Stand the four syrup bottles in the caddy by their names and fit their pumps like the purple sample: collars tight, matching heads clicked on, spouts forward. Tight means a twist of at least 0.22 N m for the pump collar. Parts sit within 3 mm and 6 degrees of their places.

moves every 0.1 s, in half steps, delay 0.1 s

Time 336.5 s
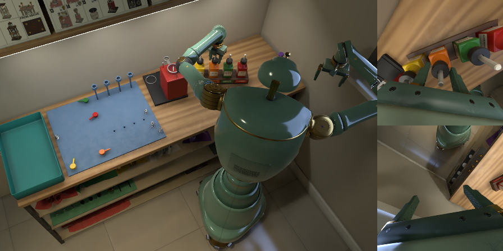C557 R685818532501600500406501533110e724780474 L552872616500600500597500475049e505824562

L500498498500390500500
L500498500500390500500
L498500500500390500500
L498498500500390500500
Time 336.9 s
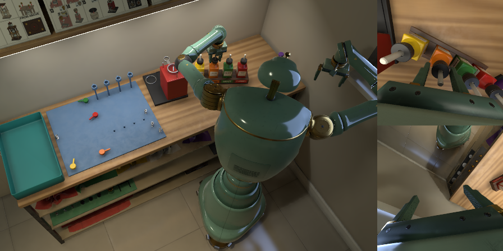C557 R685818532501600500406501533110e724780474 L552871616500600500588500548049e504821562

L500498498500392500500
L500498498500390500500
L500500500500390500500
L500500500500390500500
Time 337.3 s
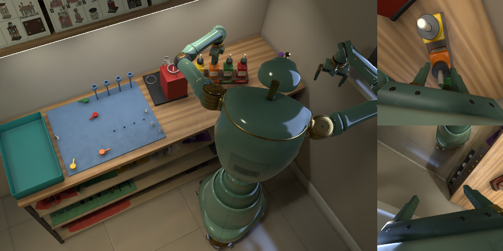C557 R685818532501600500406501533110e724780474 L552871616500600500522500598049e503818562

L500498500500390500500
L500498498500390500500
L498500498500390500500
L500500498500390498500
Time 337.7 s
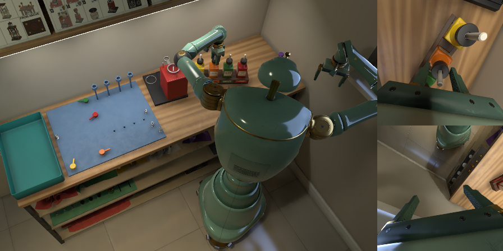C557 R685818532501600500406501533110e724780474 L552872616499600500433499574049e503815563

L500498500500390498500
L500498500498390500500
L500498500498390500500
L500498498500390500500
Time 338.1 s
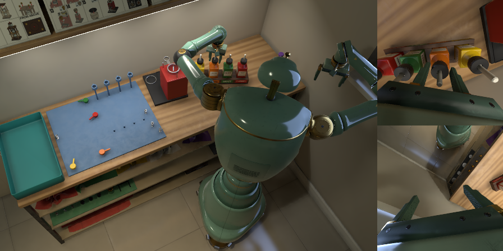C557 R685818532501600500406501533110e724780474 L552871616500600500400500499049e503812563

L498498498500390500500e498478502
L498500498500392500500
L500498500500392500500
L500498500500406500500
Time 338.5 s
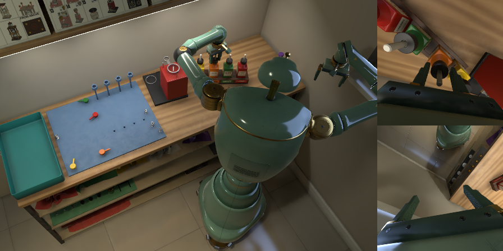C557 R685818532501600500406501533110e724780474 L552872616499600500427499431049e503808564

L500500500500426500500
L500500498500460500500
L500498498500488500500
hold
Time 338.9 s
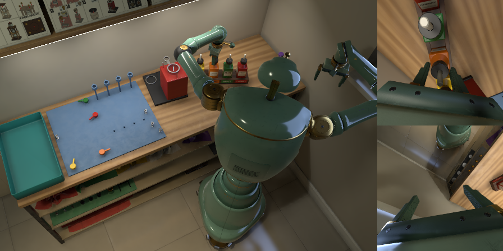C557 R685818532501600500406501533110e724780474 L552872616499600499465499406049e503807564

hold
L498500500502532500483
L498500500502566500500
L500500500500588500500
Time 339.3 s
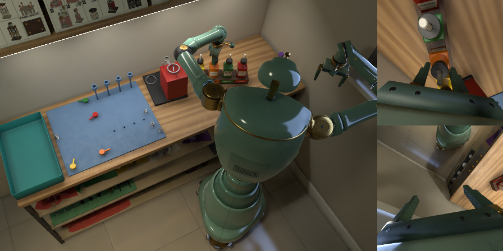C557 R685818532501600500406501533110e724780474 L552871616499600500450500414038e503808564

L500500500500602500500
L500500498500608500500
L500500498500610500492
L500500498500610500500
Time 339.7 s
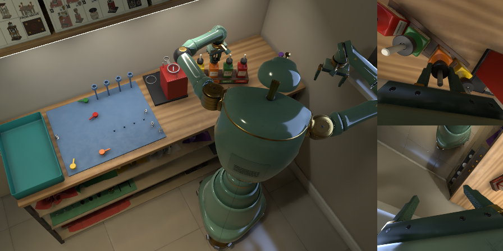C557 R685818532501600500406501533110e724780474 L552872616499600501401499485038e503811563

L500500498498610500500
L500500498498610500500
L500500498500610500500
L500500498500610500500
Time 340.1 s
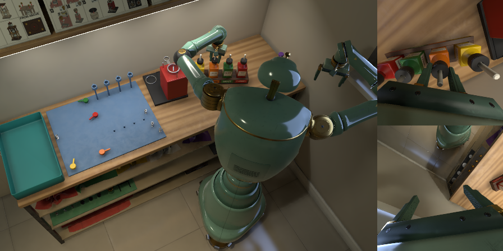C557 R685818532501600500406501533110e724780474 L552872616499600501423499564038e503814563

L500500498500610500500
L500500498500612500500
L500500498498610500500
L500500500498610500500
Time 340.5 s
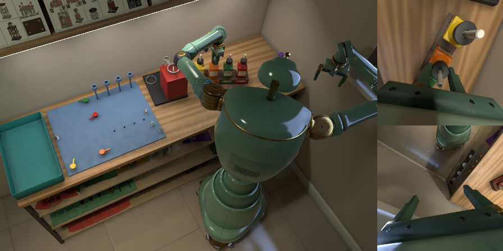C557 R685818532501600500406501533110e724780474 L552872616500600500498500600038e503818563

L500498498500610500500
L498498498500610500500
L498500498500610500500
L498500498500608500500
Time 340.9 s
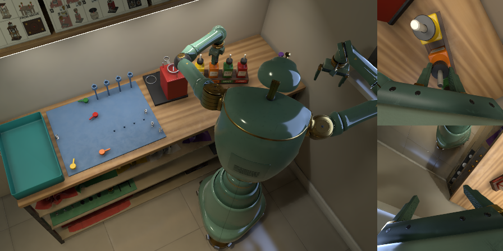C557 R685818532501600500406501533110e724780474 L552872616500600500566500575038e504821562

L500498498500608502500
L500500500500612502500e506506501
L500500500500612500500
L498498498500610500500
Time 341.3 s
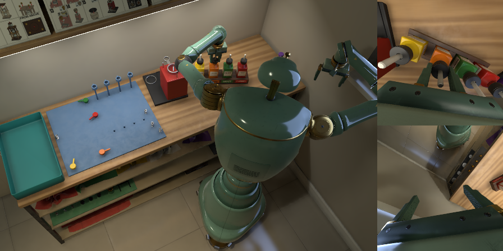C557 R685818532501600500406501533110e724780474 L552872616500600500599500489038e505823562

L498498498500606500500
L498498500500594500500
L500500500500570500514
L500500500500512502511
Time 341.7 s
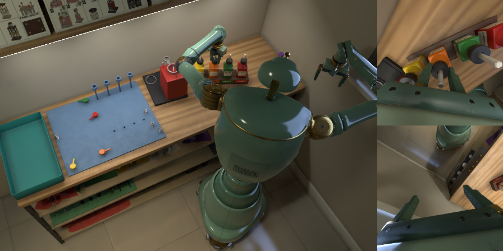C557 R685818532501600500406501533110e724780474 L552872616500600500573500432039e506826561

L500498498500452502500
L500498498500414500500
L500500500500396500500
L498500500500392500500
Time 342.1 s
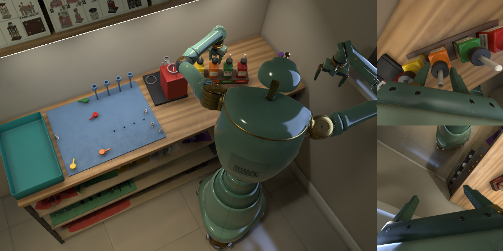C557 R685818532501600500406501533110e724780474 L552872616500600499597500476049e505824562

L498498500500390500500
L500498498500390500500
L500498498500390500500
L500500498500388500500
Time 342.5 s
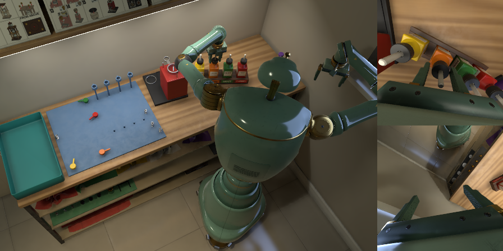C557 R685818532501600500406501533110e724780474 L552872616500600500582500557049e504820562

L500498500500390500500
L498498500500390500500
L498498500500390500500
L500500498500390500500
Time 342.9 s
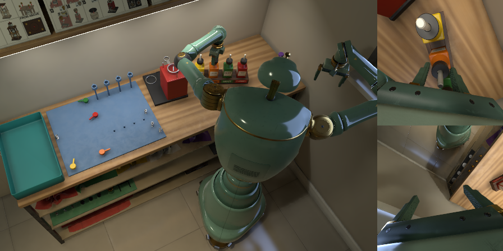C557 R685818532501600500406501533110e724780474 L552872616500600500522500598049e503817563

L500498498500390500500
L500498500500390500500
L500498500500390500500
L500500498500390500500
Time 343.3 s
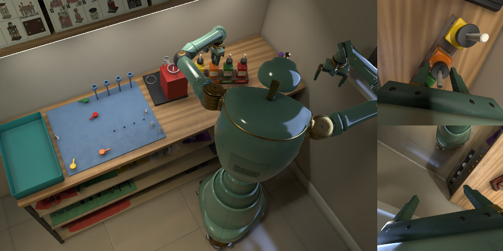C557 R685818532501600500406501533110e724780474 L552872616499600501441499581049e503815563

L500500498500390500500
L500498500500390500500
L500498500500390498500
L500500498500390498500
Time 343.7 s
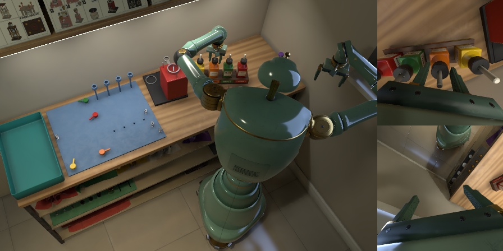C557 R685818532501600500406501533110e724780474 L552872616499600500400499509049e503812563

L498498498500390500500
L498498500500390500500
L500498500500392500500
L500498498500406500500
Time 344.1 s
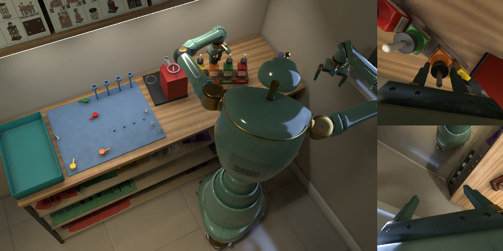C557 R685818532501600500406501533110e724780474 L552872616499600500435499424049e503809564

L500500498500426498500
L500500500500458498500
L500498500500486500500
hold
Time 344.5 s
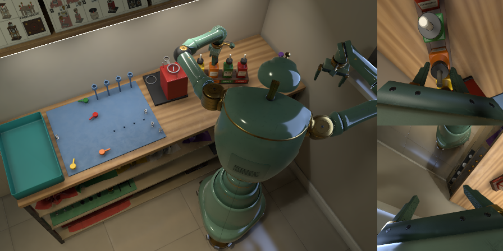C557 R685818532501600500406501533110e724780474 L552872616500600500466500406049e503808564

hold
L498500498500532500482
L498500498500566500500
L500500500500588500500
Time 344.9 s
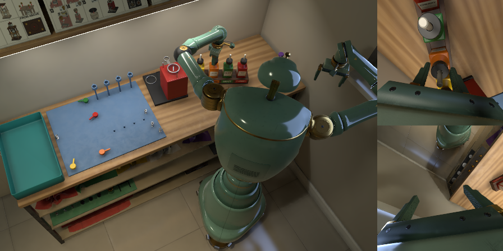C557 R685818532501600500406501533110e724780474 L552872616499600500450500413037e503809564

L500500500500602500500
L500500500500608500493
L500500498500610500504e498504498
L500500498500612500500
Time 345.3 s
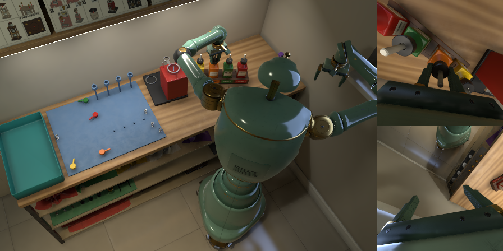C557 R685818532501600500406501533110e724780474 L552872616499600500403499474037e503811563

L500500498500610500500
L500500500500610500500
L500500500500610500500
L500498498500610500500
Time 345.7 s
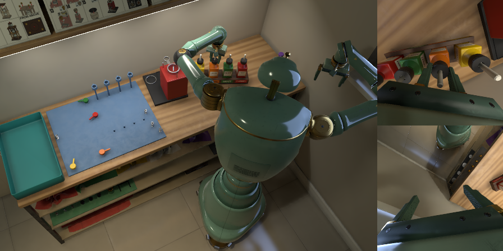C557 R685818532501600500406501533110e724780474 L552872616499600500417499556037e503814563

L500498498500610500500
L500500498500610500500
L500500498500610500500
L500498498500610500500
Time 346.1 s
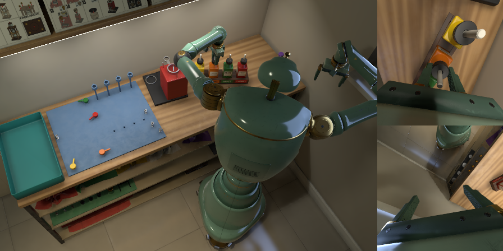C557 R685818532501600500406501533110e724780474 L552872616500600501487499599037e503817562

L500498498498610500500
L500500500498610500500
L498500498500610500500
L498498498500610500500
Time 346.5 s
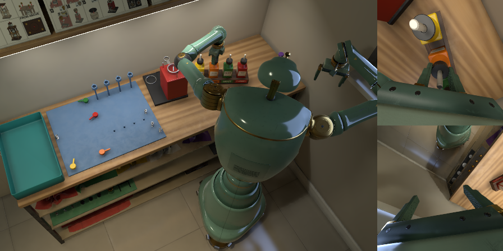C557 R685818532501600500406501533110e724780474 L552873616500600500566500575037e504820562

L498498498500610500500
L500500500500610502500
L500500500500610502500
L498500498500610500500
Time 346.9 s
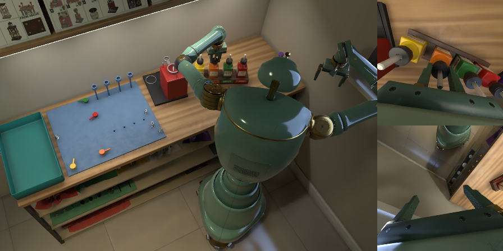C557 R685818532501600500406501533110e724780474 L552873616500600499600500500037e505824562

L498500498500608500500
L498498500500594500500
L498498500500570500515
L500500500500512500512
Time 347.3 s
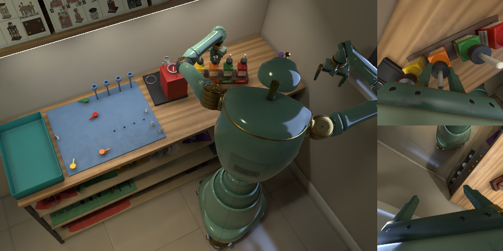C557 R685818532501600500406501533110e724780474 L552873616500600499569500428053e506826561

L500500498500452500500
L500498498500414500500
L500498500500398500500
L500498500500392500500
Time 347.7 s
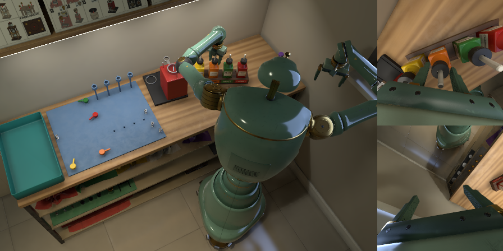C557 R685818532501600500406501533110e724780474 L552873616500600500594500465049e505824562

L498500498500390500500
L498498498500390500500
L500498500500390500500
L502498500500390500500
